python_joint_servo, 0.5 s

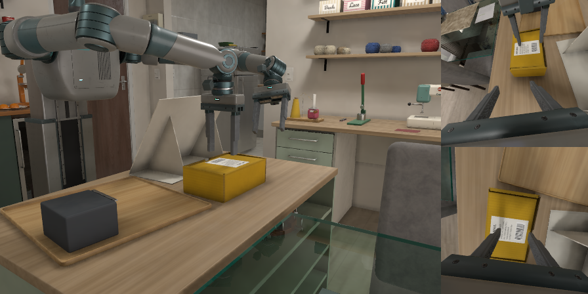R joints 92 9 -106 70 -83 76 -25, 697 -4 118, 0 0 -100, -100 8 0, 75. L joints 84 43 -92 76 114 -55 -64, 756 200 159, 20 -58 -79, -98 -10 -17, 85. Torso joints 700. Base. Camera 1233 -872 345, -52 83 -21, 85 53 0
right.servo_j([1.614, 0.151, -1.848, 1.220, -1.442, 1.330, -0.444])
right.gripper.move(0.075)
left.servo_j([1.464, 0.750, -1.601, 1.334, 1.995, -0.953, -1.120])
left.gripper.move(0.085)
torso.move(0.700)
base.move(0.000, 0.000, 0.000)

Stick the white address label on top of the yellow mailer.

right.servo_j([1.604, 0.129, -1.841, 1.135, -1.433, 1.341, -0.505])
